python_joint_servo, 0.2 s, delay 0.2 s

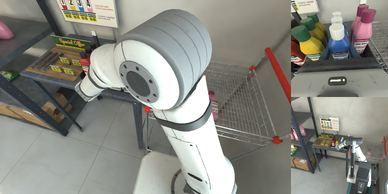R joints -69 24 113 -90 60 133, 443 445 979, 93 0 -37, 0 -100 0, 58. Torso joints 389. Base. Camera -4 170 1413, 59 16 -79, 27 -96 0
arm.servo_j([-1.197, 0.427, 1.969, -1.570, 1.049, 2.328])
arm.gripper.move(0.058)
torso.move(0.389)
base.move(0.000, 0.000, 0.000)

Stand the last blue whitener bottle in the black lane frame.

arm.servo_j([-1.197, 0.435, 1.972, -1.575, 1.049, 2.340])
arm.gripper.move(0.072)
